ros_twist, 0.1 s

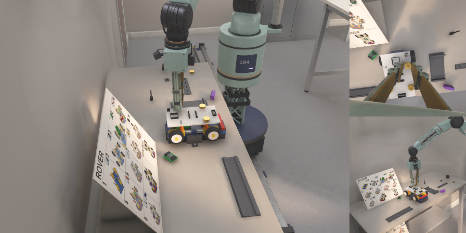R 815 -482 126, 0 0 -100, -97 26 0, 30. Base. Camera 1847 -574 798, -81 6 -58, 9 100 -3

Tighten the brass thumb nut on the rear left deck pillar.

twist: {linear: {x: 0.001, y: 0.000, z: 0.003}, angular: {x: 0.01, y: -0.02, z: 1.49}}
gripper: {position: 0.030}
cmd_vel: {linear: {x: 0.000, y: 0.000}, angular: {z: 0.00}}
